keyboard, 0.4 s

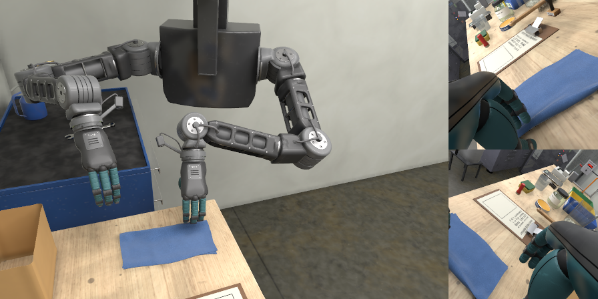R -240 465 583, 1 100 -1, 48 -1 -88, 60, tips 15 9 124, 21 84 126, 4 84 126, -13 85 121. L -73 583 639, -7 100 -2, -22 1 98, 23, tips 15 -28 124, 21 -65 125, 4 -66 126, -12 -65 122. Base. Camera 1515, 2 52 86, 100 -4 0

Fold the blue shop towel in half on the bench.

L> a51 r2 s13 q1 x1 middle 0 1 0
